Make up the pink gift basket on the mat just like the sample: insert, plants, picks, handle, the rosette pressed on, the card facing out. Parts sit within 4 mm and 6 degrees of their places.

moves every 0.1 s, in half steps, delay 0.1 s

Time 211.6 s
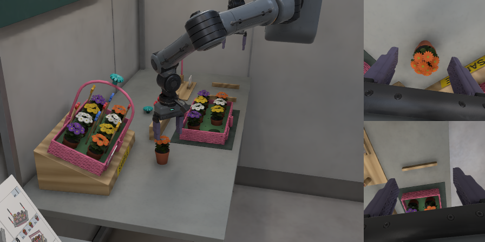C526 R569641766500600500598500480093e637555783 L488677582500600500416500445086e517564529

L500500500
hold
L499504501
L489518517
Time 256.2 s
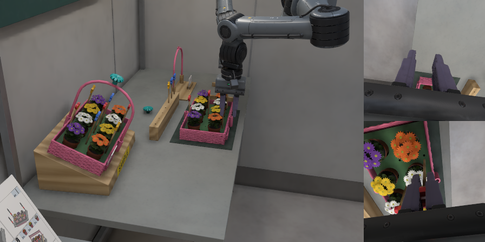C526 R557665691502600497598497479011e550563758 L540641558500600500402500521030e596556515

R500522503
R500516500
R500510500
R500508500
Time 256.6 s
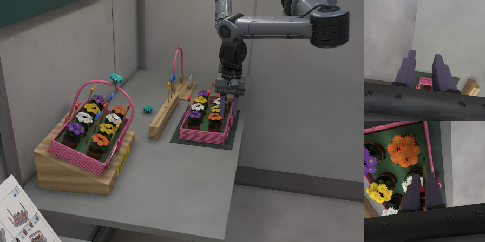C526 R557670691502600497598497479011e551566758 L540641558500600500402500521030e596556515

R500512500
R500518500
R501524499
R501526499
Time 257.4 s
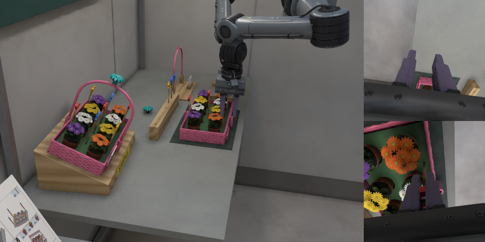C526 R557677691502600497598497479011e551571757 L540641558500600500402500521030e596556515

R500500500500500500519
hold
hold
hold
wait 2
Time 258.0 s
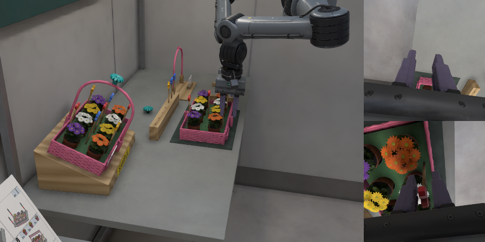C526 R557677691502600497598497479030e551571757 L540641558500600500402500521030e596556515

hold
hold
R500470500e496476502
R499438501e495454506
R489418503e496442510
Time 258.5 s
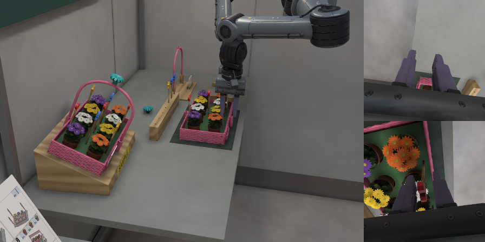C526 R557670691502600497598498479030e551566758 L540641558500600500402500521030e596555515

R480412507e499434513
R457422515e507442520
R433442523501500499505e508452521
R418470528503500500500e506470511
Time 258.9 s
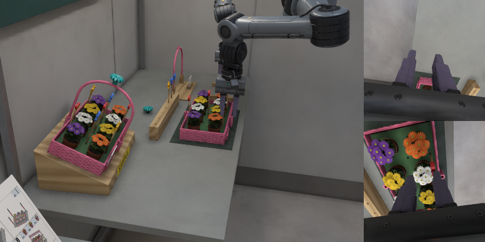C526 R547654694502600497598497479030e552553762 L540641558500600500402500521030e596555515

R409494528e502482507
R407508531
R405512533501500501500
R407516531
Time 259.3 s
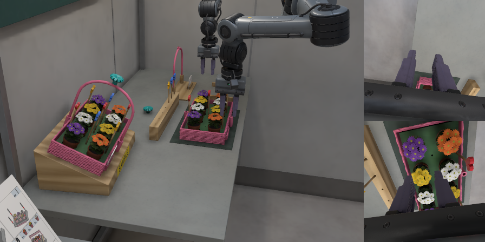C526 R527654701502600498598498479035e552551762 L540641558500600500402500521030e596555515

R408514530
R407514531501500501500
R407516531503500503500e483504465
R409518531e481508461
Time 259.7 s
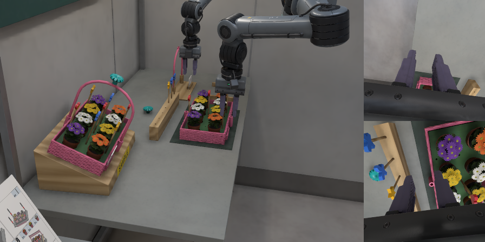C526 R506658708501600499598499479035e549553756 L540641558500600500402500521030e596555515

R414518529e481514458
R429520524e487518461
R450520516500500503500e487516469
R475514510
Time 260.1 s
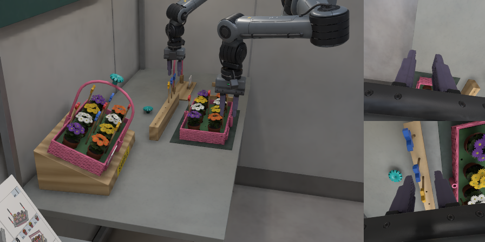C526 R491662714501600500598499479035e545556748 L540641558500600500402500521030e596555515

hold
hold
hold
R499534499
R499566499501500501500
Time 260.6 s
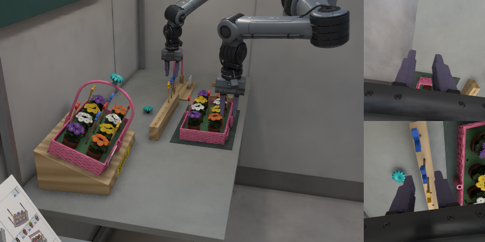C526 R490663714500600500598500479035e545558747 L540641558500600500402500521030e596556515

R501572499
R500558500
R499534501
hold
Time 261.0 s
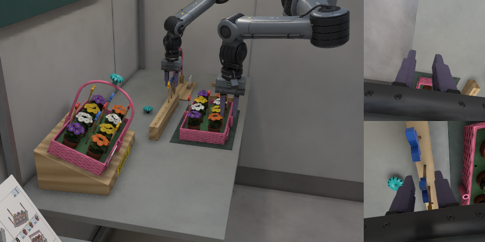C526 R490677714500600500598500479035e545567742 L540641558500600500402500521030e596556515

R500500500
R501500501500500500465
hold
hold
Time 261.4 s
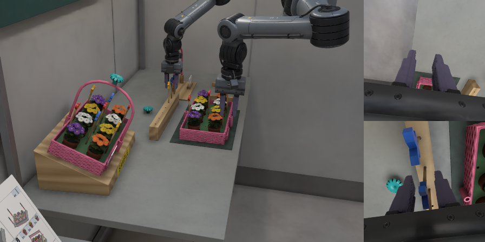C526 R490678714500600500598500479035e545567742 L540641558500600500402500521030e596556515

hold
hold
hold
hold
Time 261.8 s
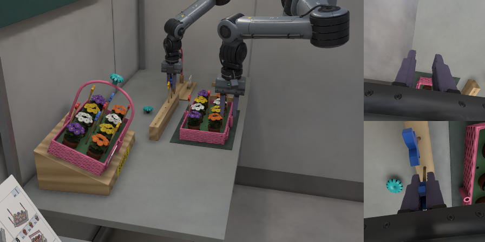C526 R490678714500600500598500479011e545567742 L540641558500600500402500521030e596556515

hold
R500494500
R499472499
R497446500
R499426501
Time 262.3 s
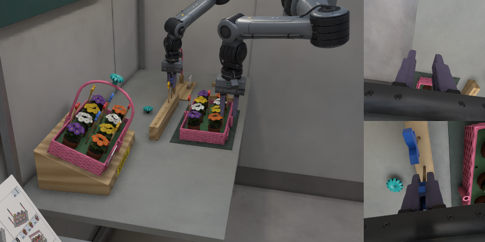C526 R490674714500600500598500479011e545563745 L540641558500600500402500521030e596556515

R499422501e500444521
R500450500
hold
hold
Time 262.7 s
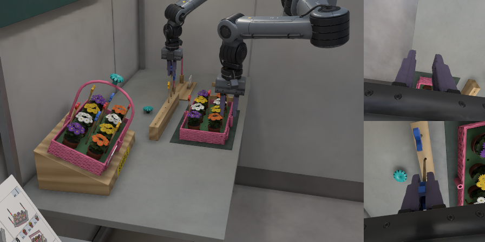C526 R490661714499600500598501479011e545555748 L540641558500600500402500521030e596556515

R500500500
R500496497
R511480483
R525462463
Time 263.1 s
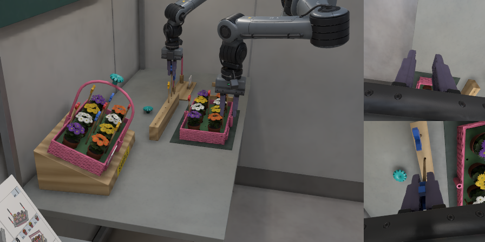C526 R490660713500600500598500479011e545554748 L540641558500600500402500521030e596556515

R537458445499500499500
R548466427
R553472418
R553474418499500499500
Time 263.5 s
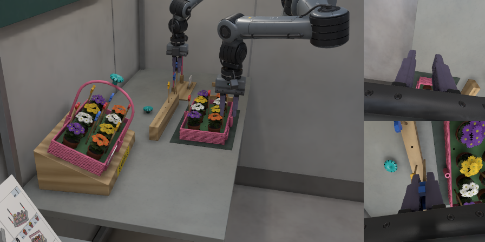C526 R499652700500600500598500479011e545550747 L540641558500600500402500521030e596556515

R553476418
R553476418499500499500e491492465
R554478417e490488461
R554476420497500497500e491488459
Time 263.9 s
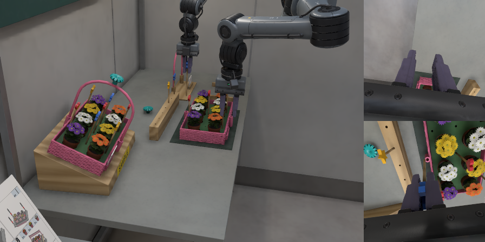C526 R511647681500600499598499479011e543548740 L540641558500600500402500521030e596556515

R553478418e492472447
R553486418e492480441
R552510423e492508441
R546534429499500499500e492528447
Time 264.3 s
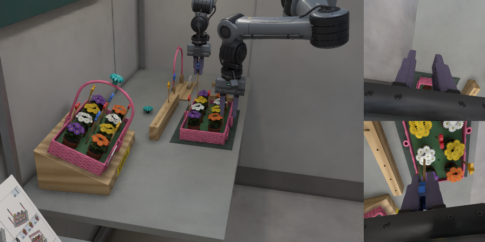C526 R523643663501600498598498479011e541546728 L540641558500600500402500521030e596555515

R535562450e496546453
R520580472499500499500
R508578488
R501560496
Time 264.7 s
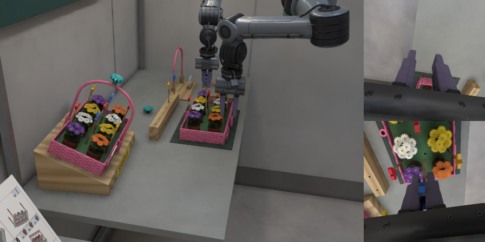C526 R529657654503600497598497479011e541557720 L540641558500600500402500521030e596555515

R500532500
hold
hold
hold
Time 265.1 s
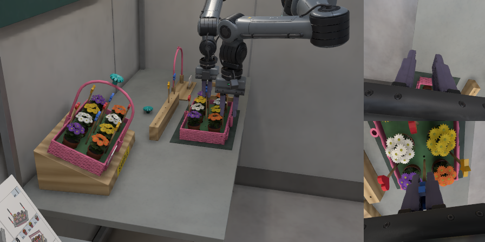C526 R529663654502600497598497479011e541560719 L540641558500600500402500521030e596555515

hold
R500514500
R500526500
R500528500
R500522500
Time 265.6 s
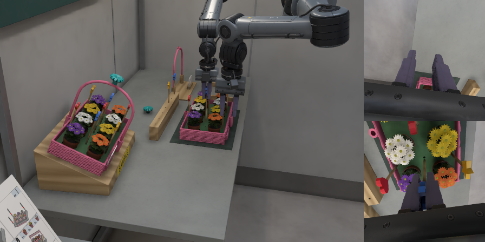C526 R529667654503600497598497479011e541563718 L540641558500600500402500521030e596555515

R500514500
R500510500
R500510500
R500512500
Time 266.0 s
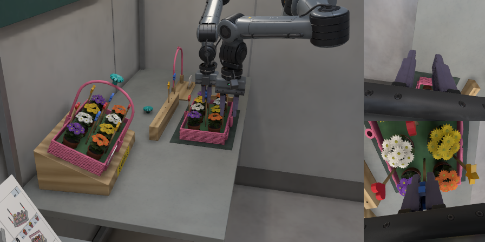C526 R529670654502600497598497479011e541564718 L540641558500600500402500521030e596555515

R500518500
R500524500
R501526499
R501524499
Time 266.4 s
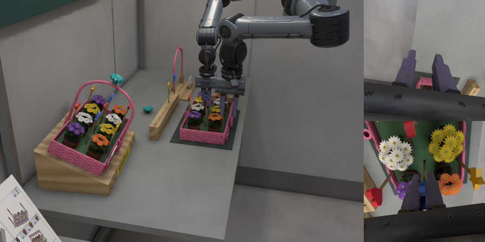C526 R529675654503600497598497479011e542568717 L540641558500600500402500521030e596555515

R500514500
hold
hold
hold
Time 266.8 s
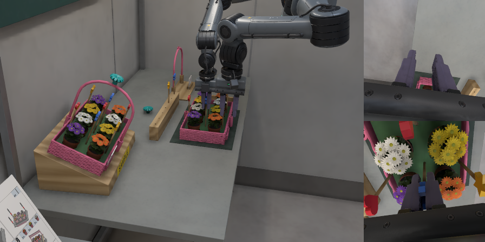C526 R529677653502600497598497479011e542569717 L540641558500600500402500521030e596555515

R500500500500500500519
hold
hold
hold
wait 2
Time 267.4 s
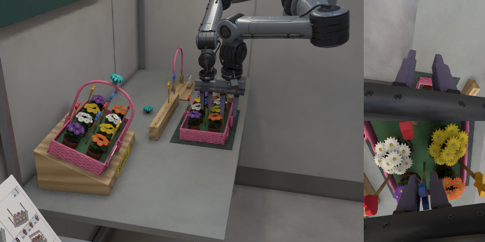C526 R529677653502600497598497479030e542569717 L540641558500600500402500521030e596555515

hold
hold
R500464500
R499428504
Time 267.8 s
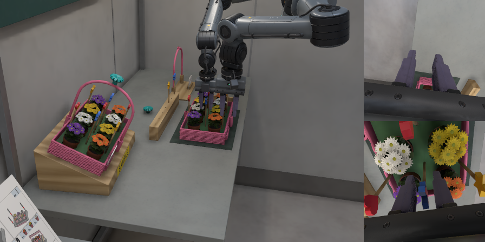C526 R529674653502600497598497479030e542567717 L541641558500600500402500521030e596556515

R488412519
R482412538
R470432562
R459460584501500501505e503460568
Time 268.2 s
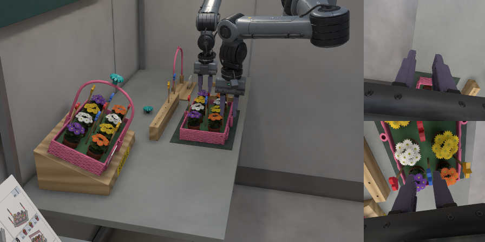C526 R525656662502600497598497479030e541556728 L540641558500600500402500521030e596555515

R455486594e509470568
R452502597
R453510598503500500500
R452510600
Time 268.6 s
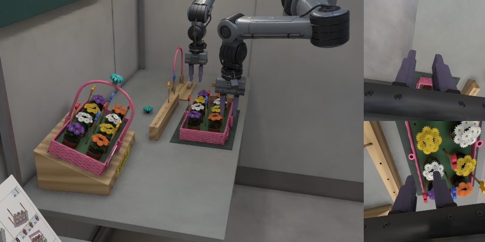C526 R515655683501600498598498479035e544552742 L540641558500600500402500521030e596556515

R452510597
R451510598501500501500
R451510598e514492538
R453512598501500501500
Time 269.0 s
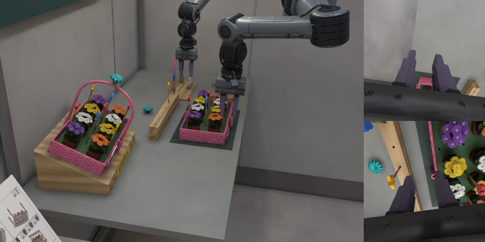C526 R504658705501600499598499479035e547551753 L540641558500600500402500521030e596556515

R453512598
R456514593501500501500
R462518577
R473522554
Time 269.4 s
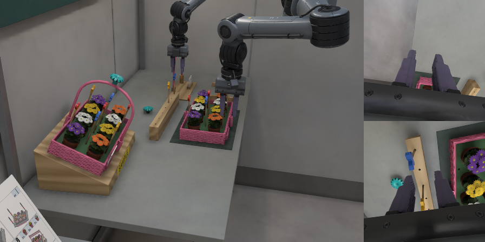C526 R495661725500600500598500479035e549553757 L540641558500600500402500521030e596556515

R487514529
R496504510
hold
hold
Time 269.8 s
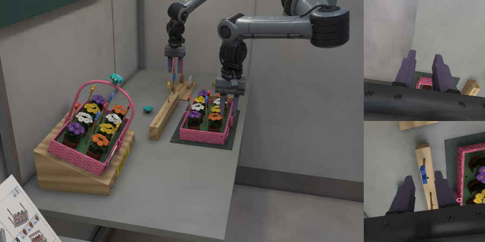C526 R493663729500600500598500479035e549554758 L540641558500600500402500521030e596556515

R500532497
R499564499
R501572499
R500558500501500501500e495532479
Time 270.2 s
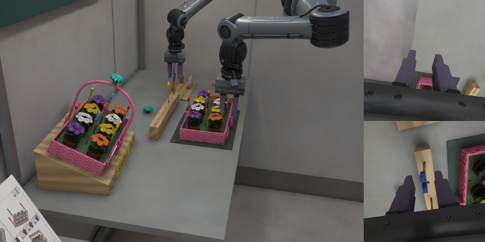C526 R493673728500600500598499479035e548561755 L540641557500600500402500521030e596556515

R499534501
R499510499
hold
R500498500500500500465
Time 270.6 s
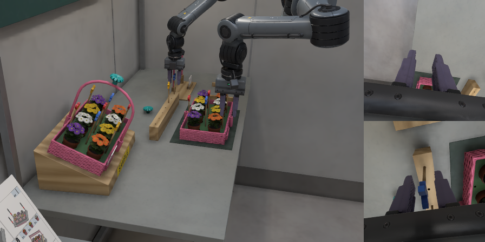C526 R493678728500600500598500479035e548563753 L540641558500600500402500521030e596556515

hold
hold
hold
hold
hold
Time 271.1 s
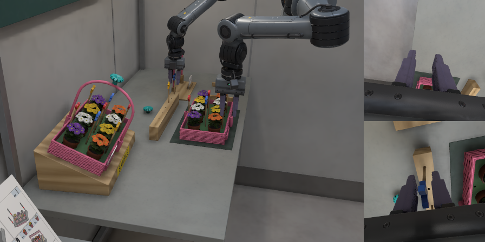C526 R493678728500600500598500479013e548563753 L540641558500600500402500521030e596556515

hold
hold
R500496500
R500474500
R500446500
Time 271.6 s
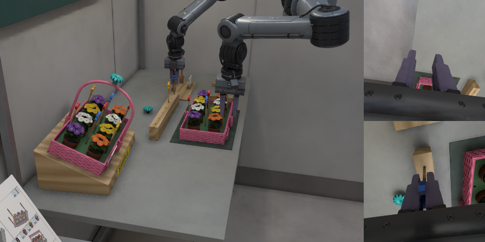C526 R493677728500600500598500479011e548562754 L540641558500600500402500521030e596556515

R499426501
R499424501
R500450500
hold
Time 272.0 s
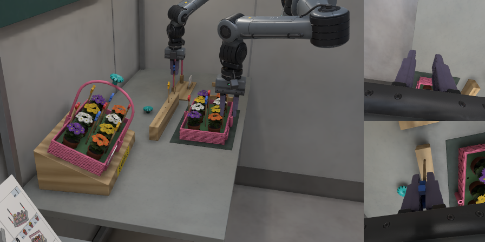C526 R493662729499600500598501479011e549553758 L540641558500600500402500521030e596556515

hold
hold
R518476486
R538454470
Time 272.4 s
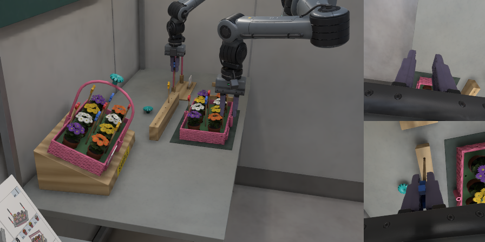C526 R494661728500600500598500479011e550551759 L540641558500600500402500521030e596556515

R559452456499500499500e515460525
R575460444
R585464440497500497500
R585466440
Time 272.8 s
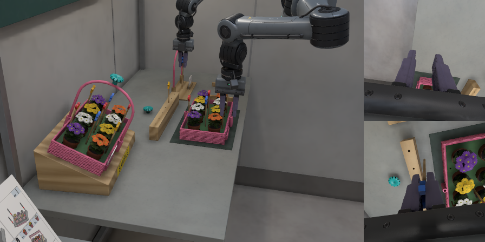C526 R508650717500600500598500479011e553544764 L541641558500600500402500521030e596556515

R582468440497500497500
R584474438e498484493
R584492438498500496500
R579516440
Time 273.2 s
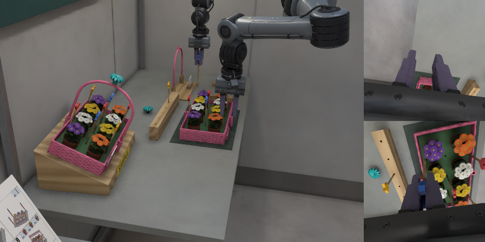C526 R526644704501600498598499479011e553542764 L540641558500600500402500521030e596556515

R562552456499500499500
R538580473
R518582486
R504566496e492538485
